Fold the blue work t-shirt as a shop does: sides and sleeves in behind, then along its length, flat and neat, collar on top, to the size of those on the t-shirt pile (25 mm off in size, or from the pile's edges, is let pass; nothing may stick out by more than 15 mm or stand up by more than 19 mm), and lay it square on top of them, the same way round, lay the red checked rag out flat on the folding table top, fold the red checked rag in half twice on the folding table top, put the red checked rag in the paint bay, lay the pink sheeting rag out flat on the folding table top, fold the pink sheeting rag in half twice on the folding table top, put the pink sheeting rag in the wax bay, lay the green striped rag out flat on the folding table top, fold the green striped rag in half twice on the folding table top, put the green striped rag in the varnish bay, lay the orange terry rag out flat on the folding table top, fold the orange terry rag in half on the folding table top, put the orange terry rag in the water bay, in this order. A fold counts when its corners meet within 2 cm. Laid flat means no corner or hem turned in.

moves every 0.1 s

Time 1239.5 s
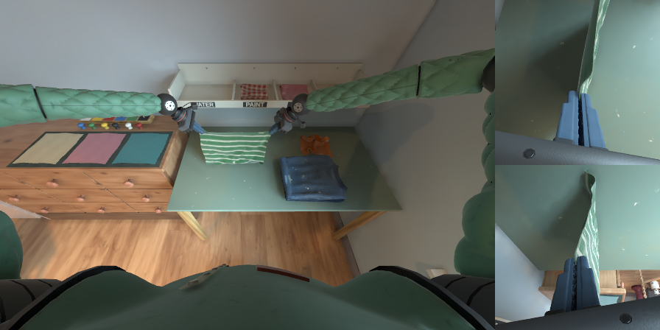C553 R531641416449584520499522403002e645529338 L442641415549585520500523403002e335542320 E500552

R499515479508500500500e510526495 L500514478508500500500
R500515477508500500500e515534491 L500515477508500500500
R501516475508500500500e517543488 L500516476508500500500
R501517475508500500500e518547485 L501517476508500500500e497506497
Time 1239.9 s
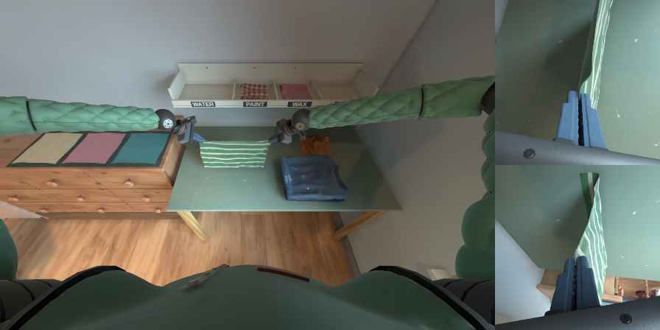C553 R530647406450581530499534406002e653541333 L442648406550581530500534406002e331544315 E500552

R501517477508500501500e516552483 L501517477508500500500
R501517478508500501500e515553480 L501516478507500500500
R500519477508500500500e513556478 L501519477507500500500
R500517478508500500500e511551477 L501516478508500500500
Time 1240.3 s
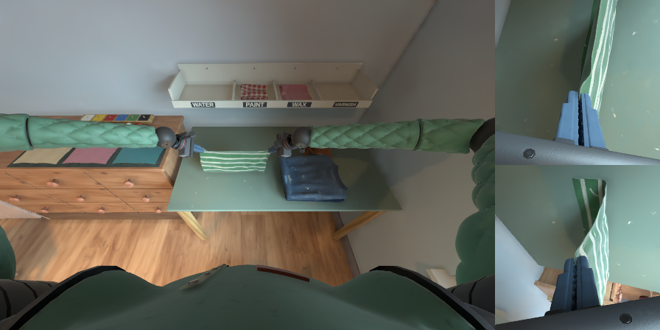C553 R530656397450577539499544410002e661564323 L442656397550578539500545411002e327549310 E500552

R500519478508500500500e507543480 L500518477508500500500
R499519477508500501500e504533484 L500519478508500500500
R499519477508500501500 L501519479507500500500
R500519478507500500500 L501520479507500500500
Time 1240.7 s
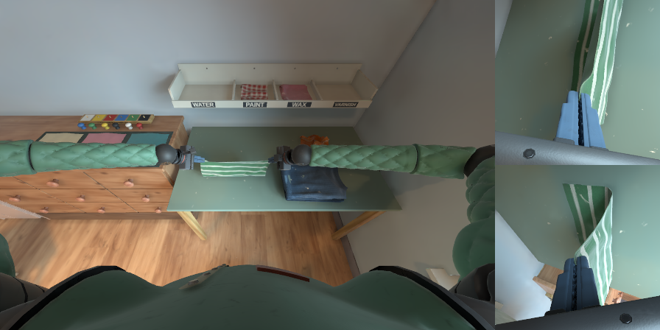C552 R530665388449572547499554416002e665580314 L442665388549573547500554416002e323562301 E500552

R501520478507500500500 L501519478508500500500
R501519479508500500500e502538476 L500519478508500500500
R501519480508500500500e501542471 L500518479508500500500
R501519479507501500500e500540471 L501517479507500500500
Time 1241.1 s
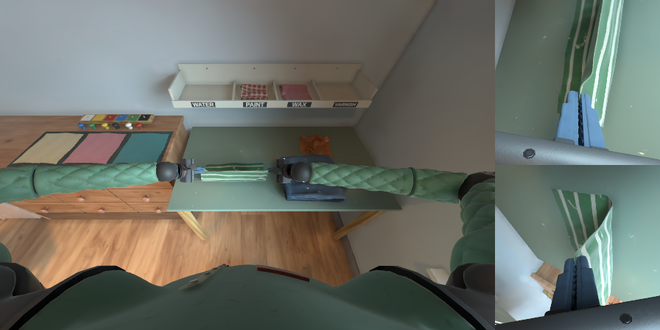C552 R530674379450567555499563422002e666596303 L442674379549567555500563423002e320576291 E500552

R500518480506501501500e499535473 L501517480506500500500
R500519480506500501500e498535471 L500519481506500500500
R500518481505500500500e497533470 L501518482505500499500
R500518480505500500500e496532469 L501518481505500499500
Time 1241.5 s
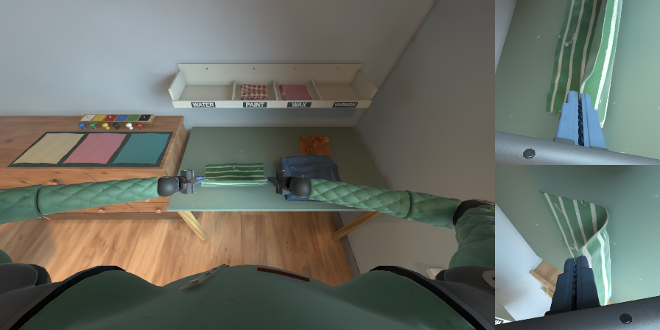C552 R530682371450562560499569427002e666610289 L442682372550563560500569428002e319586283 E500552

R501517481505500500500e495530469 L501518481505500500500
R501517482505500500500e495529468 L501518481505500500500
R501516483505500500500e493529467 L501516482505500500500
R501516483505500500500e492528466 L501515482505500500500
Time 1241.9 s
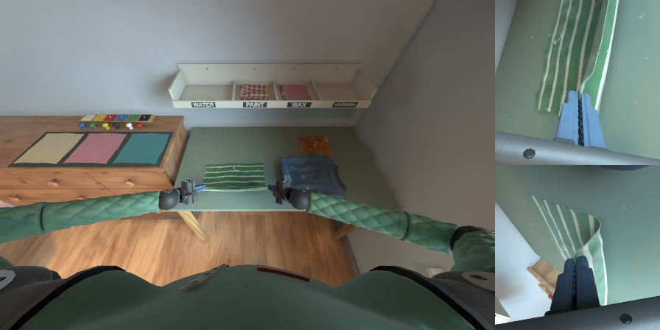C552 R530690364450558564499574432002e665623275 L442690364550558564500574433002e320595275 E500552

R501515484505501501500e492525467 L501513484504500500500
R501513485504501501500e491523469 L501512485504499500500
R502512487503500500500e491521470 L501512486503499500500
R501511488503500500500e490519472 L500512487503500500500
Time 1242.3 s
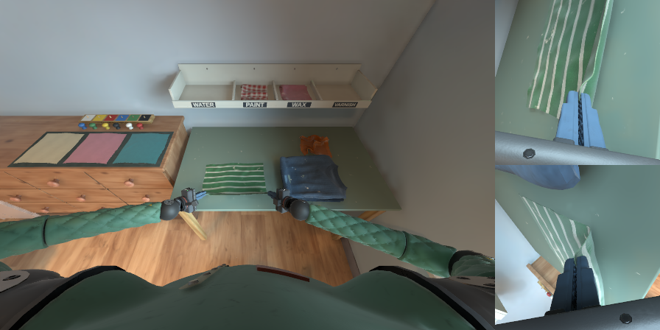C552 R530696358449555567499577436002e662632260 L442696358550555567500577437002e321602268 E500552

R501511487e490518472 L500511487
R501510487502500500500e489518472 L500510487502500500500
R500510488502500500500e488518472 L500509488502500501500
R501509489502500500500e487516473 L501508489502500500500
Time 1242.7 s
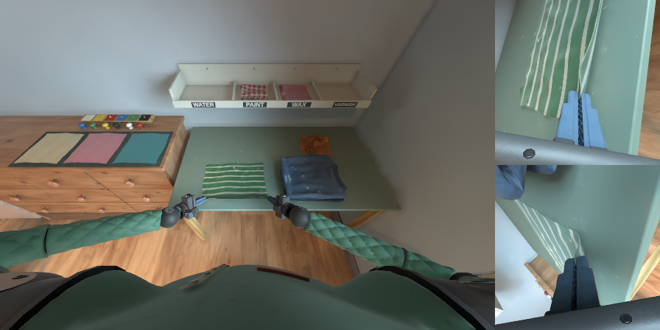C552 R531701354449553568499579438002e658640247 L442701353550553569500579439002e321606263 E500552

R501509490503500500500 L501507490502500500500
R500508490e489511480 L501507491502500500500
R500505493502501500500e491509484 L500505493502500500500
R500503496e492508488 L500503495
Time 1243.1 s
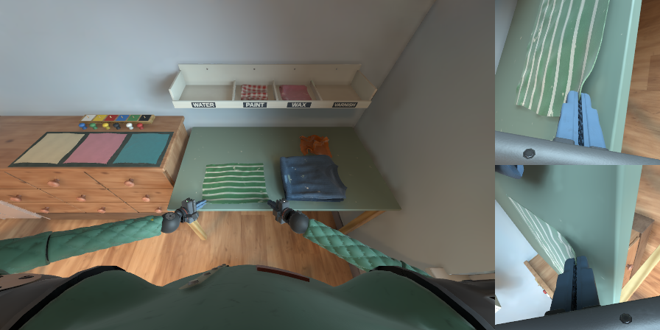C552 R530705350450551570499581441002e653645237 L442704350550551570500581441002e322609260 E500552

R501501498e495505494 L500502497
L500500499
hold
hold
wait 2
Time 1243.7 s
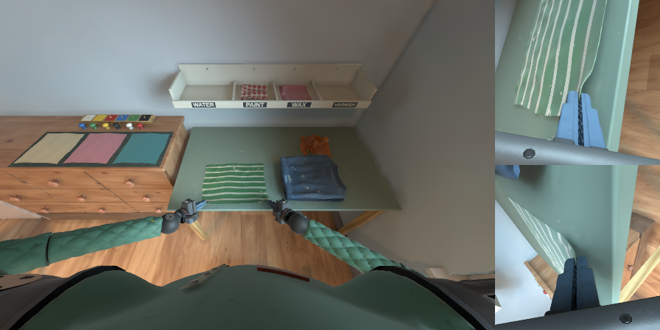C552 R530705350450551570499581441002e652646235 L442705350550551570500581441002e322609259 E500552

hold
R502499499
hold
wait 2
R499500498501500500500 L500500499501500500500
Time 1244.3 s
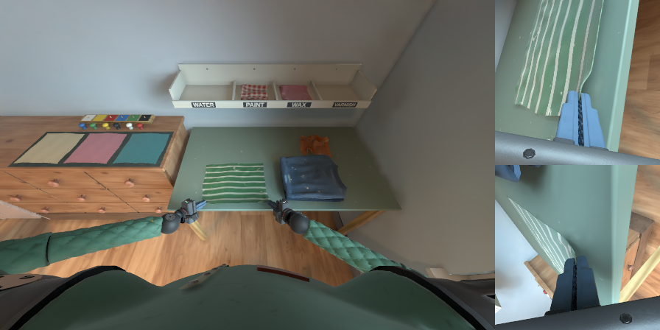C552 R531705350450551570499581441002e652645235 L442705350550551570500581441002e322609259 E500552

R498501496e493507492 L499501498
R498502495502500500500e490509486 L497502498502500501500
R497502494503500500500e488509484 L496503498503500501500
R498502494e488509484 L497503497503500500500
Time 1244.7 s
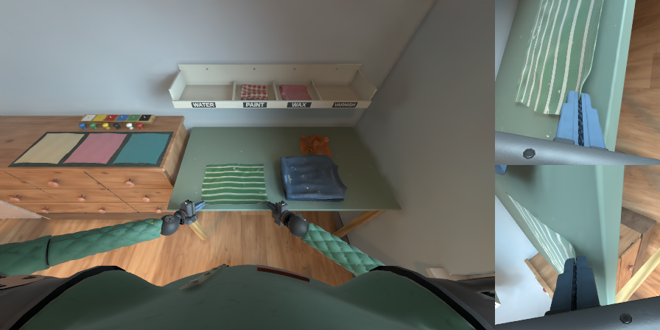C552 R529706348450549571499582443002e649649230 L440707350550549571499582443002e322610257 E500552

R498501495502500500514e489509486 L499502497502500500514
R499500497502500500504 L500500498502499500504
R500500498502500500504 L500499499502499500503
R500501498 L500502497500500500500
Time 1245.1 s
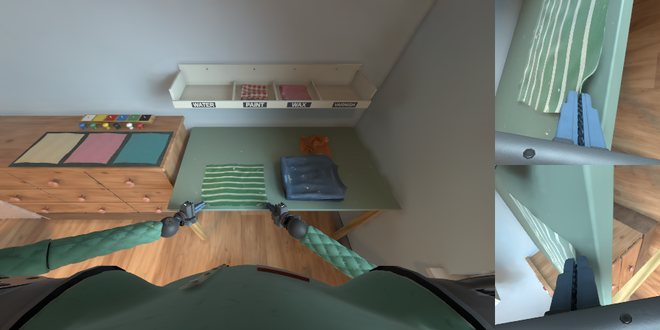C552 R529707347450547573499584445004e645651225 L440707349550547573500584446007e323612255 E500552

R500496500500500500512 L501497499500500500511
R501496499 L501498498
R501497497 L501498496
R503497495500501500500 L499497494
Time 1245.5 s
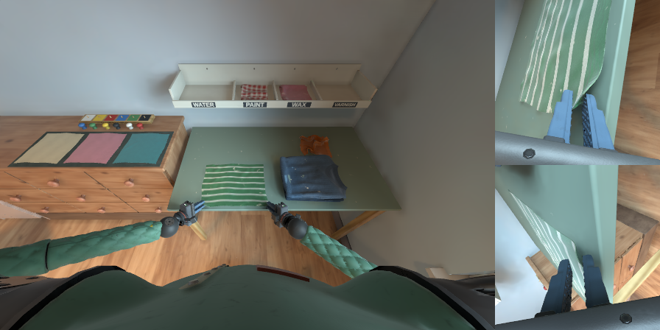C552 R529705347450547573499584445014e646651224 L440706349549547573500584446014e323611254 E500552

R505496493 L497497492499499501500
R507496490499501500500 L495496491499499501500
R509497489499501499504 L493496490499499501505
R509497491499501499500 L493496490499499501500
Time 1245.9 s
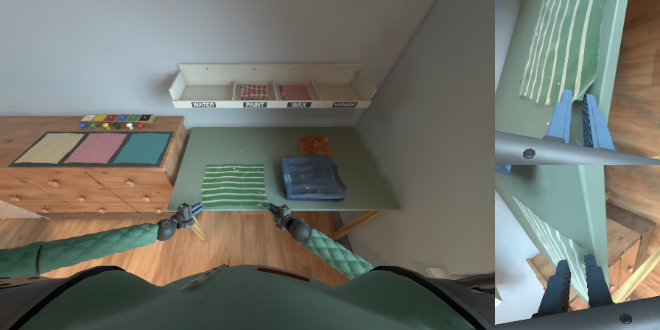C552 R532704343451548573499583444018e647649221 L437705345548549573500583445016e321608253 E500552

R506495493499502499497 L495494491499498501500
R504493494496503498500 L496493493497496503497
R503491495493505496500 L497491494494494505500
R503487497491506495500e505497517 L497488495493493506500
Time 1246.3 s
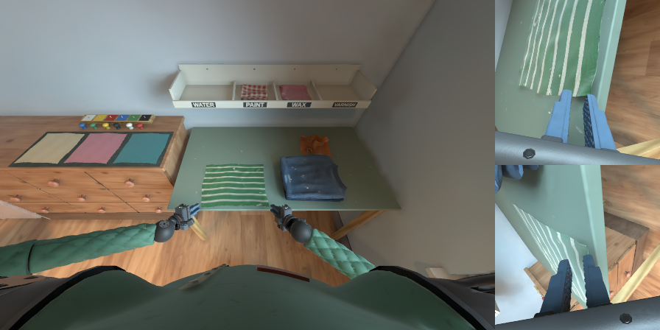C552 R533701341458556571499578438015e649648220 L435702343540556573500580439016e319604254 E500552

R502485498491505496500e505498519 L497487495493493505500
R502485499493504497500e502500515 L498488496494494504500
R501488498495503497500e500501511 L499490496496496504500
R501492499497502498500 L500493497498498502500
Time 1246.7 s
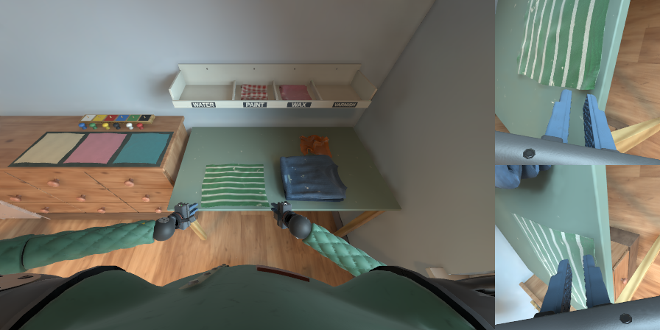C552 R534696341465565568499572431015e650647226 L434698341531563571500575433016e317601257 E500552

hold
hold
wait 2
R501500499
L502499500
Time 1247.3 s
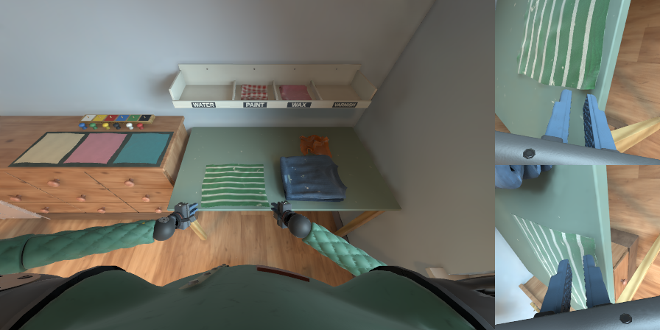C552 R534696341465565567499572430015e650647226 L434698341531563571500574433016e317600257 E500552

hold
hold
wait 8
R500496502501496494500 L501498500499500501500
R498493505502491488503 L501496501499499501503
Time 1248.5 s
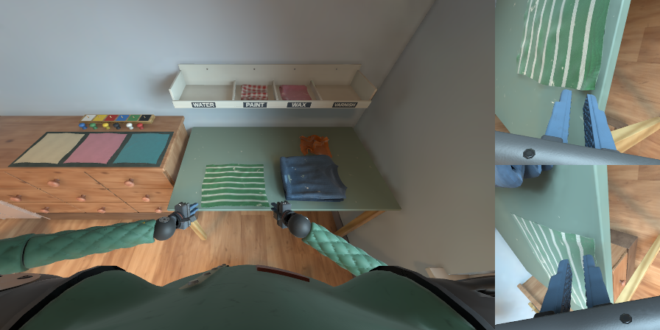C552 R534695341466566567503572431015e650647228 L434698341530564571500574433016e318601258 E500552

R496492506502490486500 L502496502499499501500
R496492505501490485500e504497533 L502496502499499501497
R497491504501490485495e504496534 L502495501499499501500
R497491504501490486493 L502495501499499501500
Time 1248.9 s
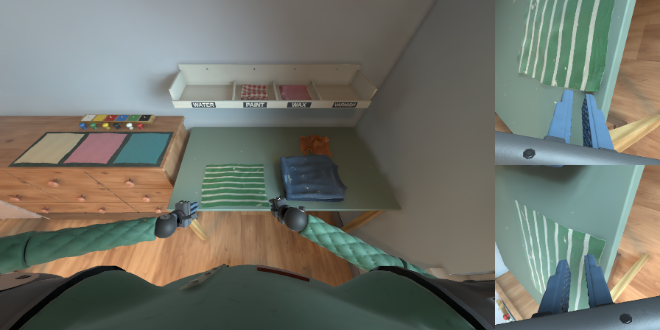C552 R532692344472572564530570435018e652645241 L434696342528565570500573432013e318601259 E500552

R497492505501489485500 L502496502498499501500
R498493505502489485500 L502496502
R498494504502490485500 L502497502499500501500
R498495504501490486500 L502497501499499501497
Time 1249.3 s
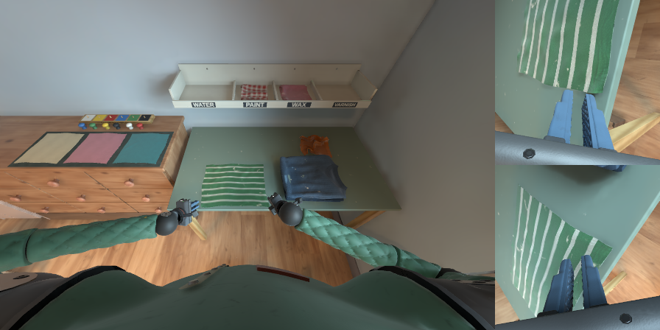C552 R530689346479576562555562443011e651645252 L435695343527567569500572430013e318600261 E500552

R498495504501490485500e496498528 L502497501499499501507
R498496503501490485503 L502497502499499501500
R499496503501490486500 L502497503499499501500
R499497502501490486500 L502497502499499501500
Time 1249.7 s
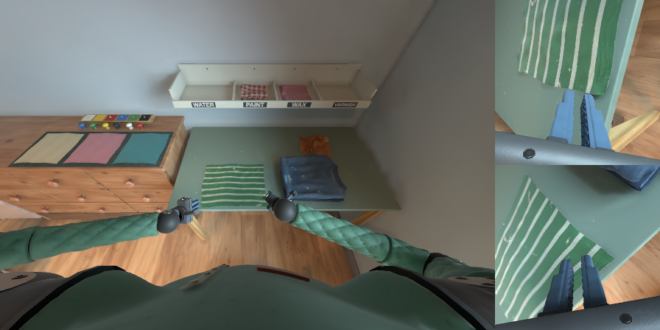C552 R529688348486579560575548455014e650644262 L436695344525569568500570429010e319601262 E500552

R499498503502489486495 L502498501499499501500
R499499503501488487494 L503499501498499502500
R500499502501487489500 L503499501
R499499503501486489500e502490521 L503499501499500502503
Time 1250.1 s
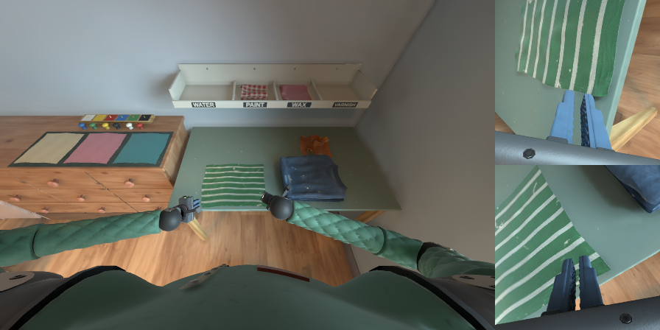C552 R528687350491579560590532471007e649643269 L436695345523571567499569427010e320602264 E500552

R499499502500486489500 L502499502499500503503
R499499503500486489500 L502499502499500503503
R498500502500486489500 L502499502499500502495
R498499502501485489500 L502499502499500502500
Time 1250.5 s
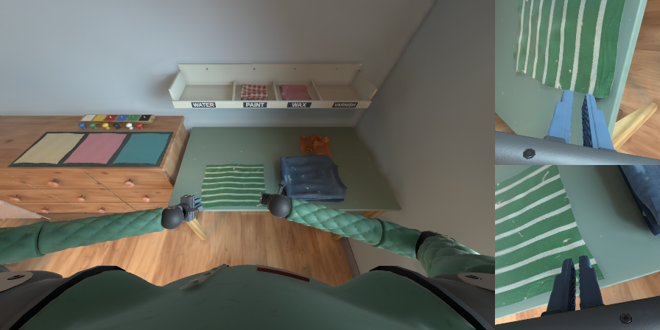C552 R527688351492581559598516492007e650639277 L437695346520573566497568426013e321603265 E500552

R498499502501485489504 L502500501499499503500
R499500502500486489503e500491520 L503500501499499503497
R499500501500486489497 L503500502498500502500
R499500501500486489496 L502500502498500502500
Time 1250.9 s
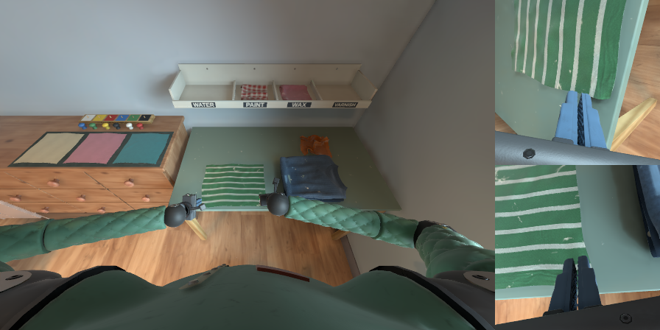C552 R525688352493581558599499514004e650635284 L438695348517575564495566425003e322604268 E500552

R499501501500486490500 L502499501499500503500
R500501502501486490495 L502499501499500503495
R500502501501486489500 L503500502499499502500
R500502501501486489500e498491519 L503500502499499502500e505503511
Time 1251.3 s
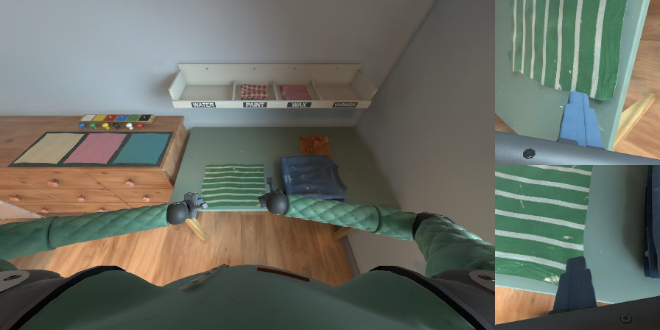C552 R525689353494582557592483534000e650632290 L438696348514576563493564424000e323606270 E500552

R500502501500486489500 L503500502499500503500
R500502501500485489500 L503500502499500503500
R500502500500486489500 L503501501499500502500
R500502500501487489500 L502501501499500502500
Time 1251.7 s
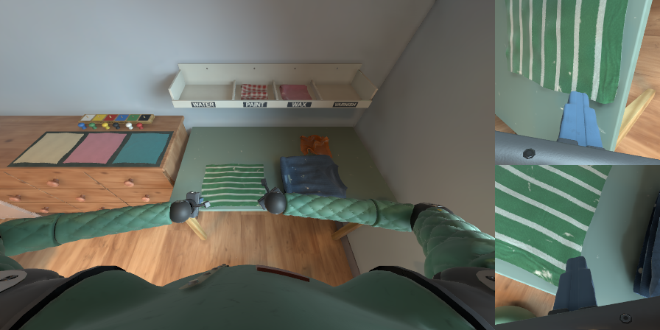C552 R524691353496582556578468553000e649628296 L439696349511578562491563423000e325607273 E500552

R500501499500492494500
R501500499500497498500
hold
R501499499
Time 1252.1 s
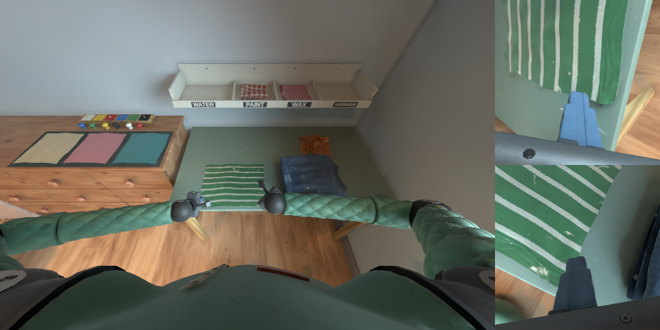C552 R524691353496582556572463559000e649627298 L439697350510578561490562422000e325607273 E500552

hold
hold
R501500500500497499500 L502499500
R501502500501494496500 L503500501499500500500
R501504500501490494500 L504500503
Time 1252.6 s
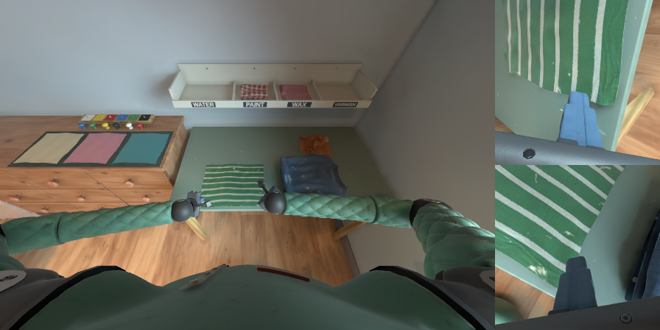C552 R524692353496582557568461561000e649626299 L440697350510579561490561422000e325607274 E500552

R500506500501487493500 L504501504
R501506501501486492500e499490512 L504502503499500500500
R501506501501486492500e498490513 L503502503
R500506500501487492500e498492511 L503503503499499500500
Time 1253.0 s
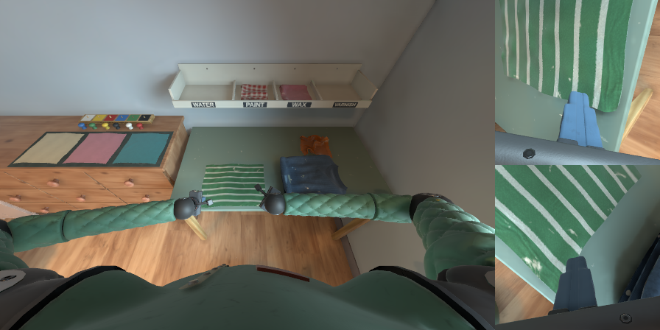C552 R524695354494582557550453573000e649623302 L441698352510580560490560421000e327609276 E500552

R500507500501486492500e498493510 L503503503
R501507500501486492500e498492511 L503503503499500501500
R501507500501486492500 L503504502
R500506500501486492500 L503504502499500500500
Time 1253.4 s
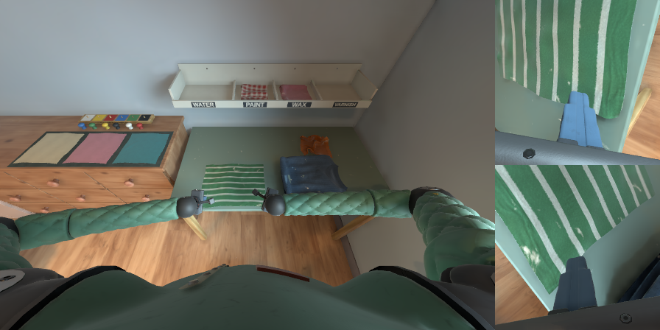C552 R524699354493582557527447580000e649620306 L442701353510581559490559420000e328611277 E500552

R500506500501487492500 L502504502
R501507499501487492500 L501504501499500500500
R501506500501486492500 L501504500
R501506500501488493500 L501503501
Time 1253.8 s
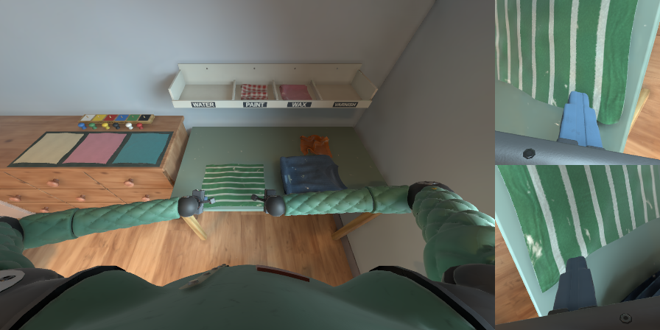C552 R524702354491582557503444582000e648617310 L443703354510581557491558419000e329612278 E500552

R500507500501490494500 L501504501
R500507500501494496500e495497508 L501506500499500500500
R500507499500498499500e495499506 L500507500
R500508499 L500506500
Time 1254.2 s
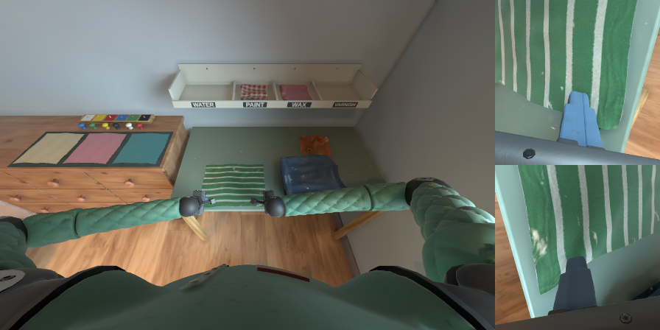C552 R524706354491582556492443582000e647616312 L442706355510582556491557419000e330613278 E500552

R501507499 L501506499
R501505499 L501505499
R501504500 L500504499
hold
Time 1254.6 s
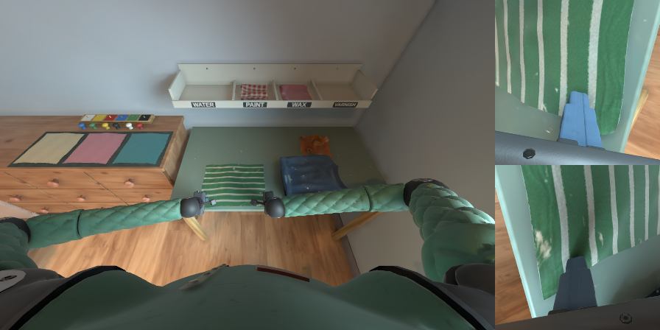C552 R523708355490582556492443582000e646617312 L442709355510582557491557419000e331614278 E500552

hold
hold
R500502497 L500501496
R499502493 L499502493
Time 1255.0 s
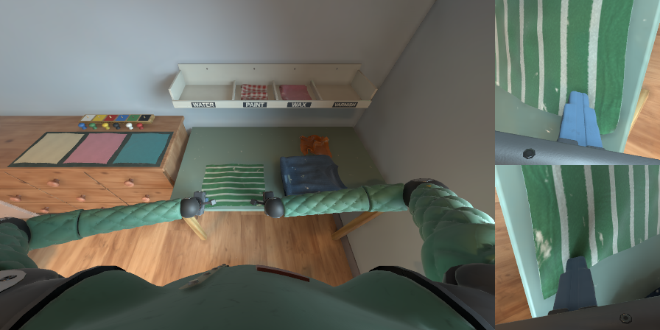C552 R523708355490582557492443582000e646617312 L442709355510582557491558419000e331614278 E500552

R498502491 L497502491500500500500
R498502490 L497502490
R497502490 L497502490
R497502491 L497502491
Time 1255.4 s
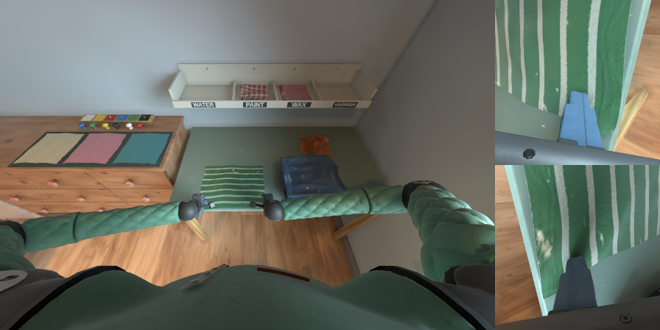C552 R522708351490582557492442581000e645619311 L441709352510581557491558419000e329613276 E500552

R498502491 L497502491
R498502490 L497502491
R498502490 L497502490
R499502490 L497502491
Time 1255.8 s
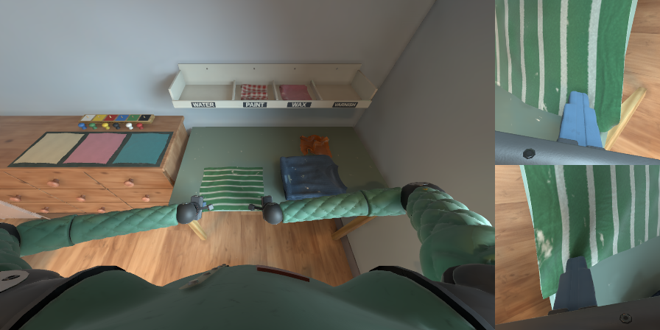C552 R521708348490582557492443581000e645620310 L440709349510581557491558419000e328613274 E500552

R500502493 L498502494
hold
hold
hold
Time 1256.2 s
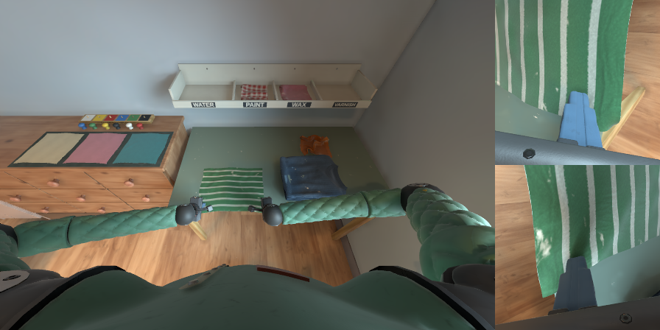C552 R521708347490582557492442581000e645621310 L440709348510581557491558419000e328612273 E500552

R501498499501500500500 L500498498501500500500
R501494499503500500500 L500494498503500500500
R501489498505500500500e500499501 L500489497505500500500
R501487495508500500514e500500499 L501486494508500500514
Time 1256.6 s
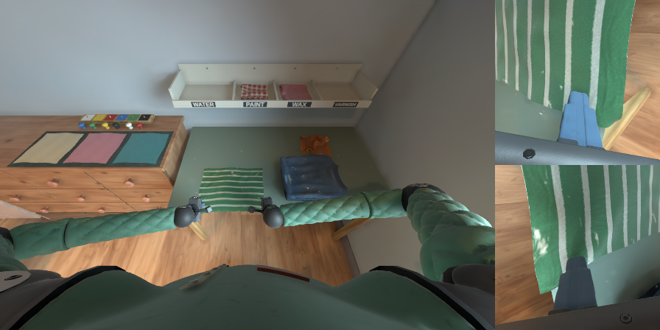C552 R521705346491578561492438578000e645621309 L439705347510578562491563423000e327612271 E500552

R501488489512500500510 L500487487512500500510
R503490482515500500517 L500489481515500500517
R504491475516500500500 L500491474516500500500e499506480
R505492474516500501508 L500492472516500500515
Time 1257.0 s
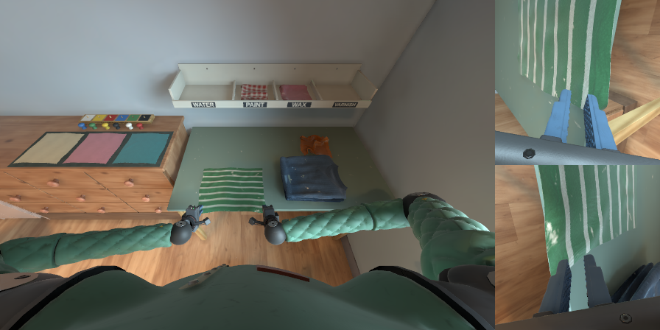C552 R522702338491564576491423563024e646625304 L439702339510563577491578438025e325613263 E500552

R504497477516500500500 L500496476516500500500
R503502479517500500508e495516487 L500501479516500500508
R503511483517500500500e492517489 L500512484516500500500
R504518488516500500503e490517488 L500521488516500500503
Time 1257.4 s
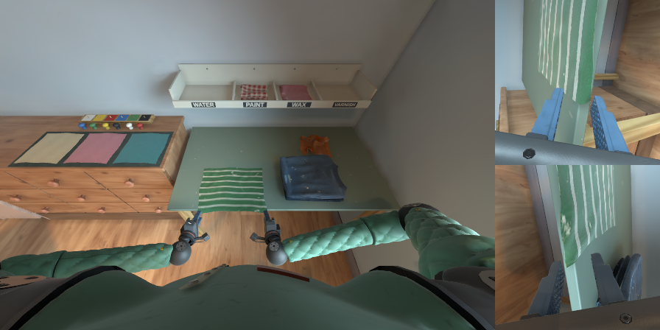C552 R523705330491543590491410543036e645632298 L439705331511543590491590458036e327618255 E500552

R504520492514500500500e489516490 L500521492514499500500
R502517496511500501500e489514495 L500516496512500500500
R501511499507500501500 L500509499508500501500
R501506500505500500500 L501505500504500501500
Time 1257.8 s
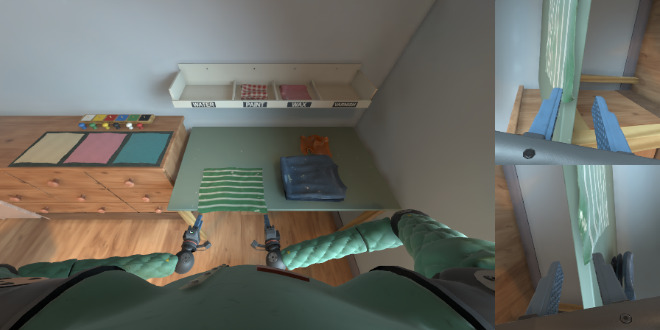C552 R524711329490529595492405529036e641638294 L438711330510529595490596472036e331625252 E500552

R501502500 L501501500502500500500
hold
hold
hold
R500499504 L501499505
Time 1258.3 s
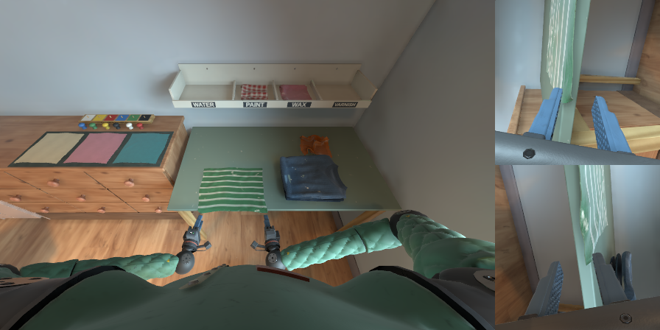C552 R524712329490528595492404527036e640638294 L438711330510528595491596473036e332626252 E500552

R499499510 L501499511
R499499512 L501499513
R499499512 L501499512
R499499511 L501498511
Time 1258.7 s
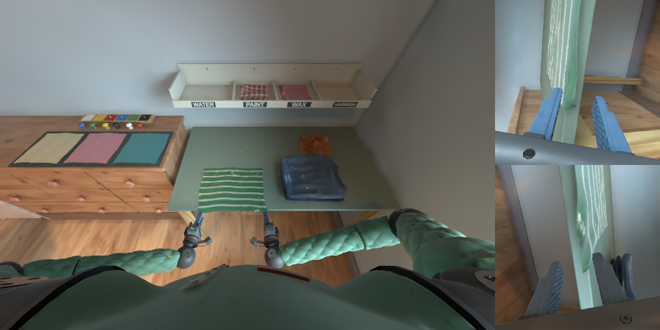C552 R523712334490528595492404528036e640638295 L439712335510528595491596473036e332627254 E500552

R499498511e497496508 L501498512
R500498511e497496509 L501499512
R500499511500500500494 L501499512500500500494
R501499506 L500498507
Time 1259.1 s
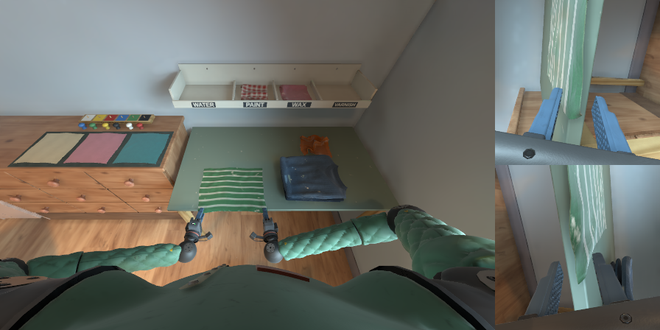C552 R522712340490528595492404528036e639637298 L439712341510528595491596473036e333627256 E500552

R501497501500500500487 L499496501500500500487
R501497498 L497496497
R501497498500500500493 L497496496500500500493e498496503
R501497499 L497496497
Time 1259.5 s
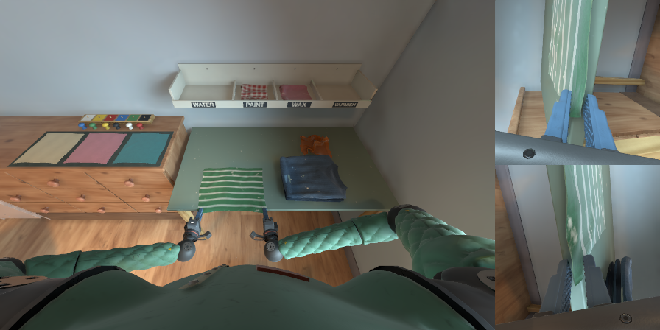C552 R522711340490528595492404528016e639636298 L437711340510528595491596473016e332626256 E500552

R501496499500500500494 L497495498500500500494
R501496499 L498495498
R501496499500500500497 L498496499501500501495
R502496500 L499496500
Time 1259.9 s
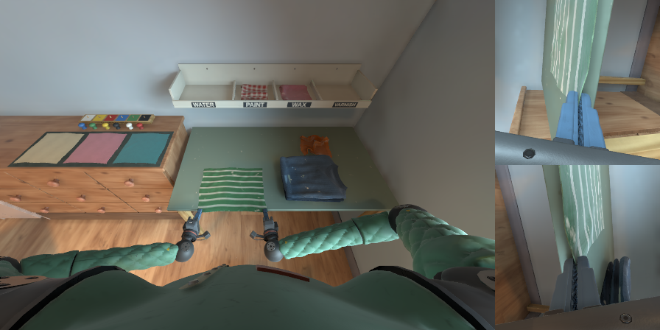C552 R523710340490529595491404528003e640636298 L436709340510528596491596473002e331624256 E500552

L500496501500500500504
R501498500
hold
R500499500500500501495 L500499499500500500495
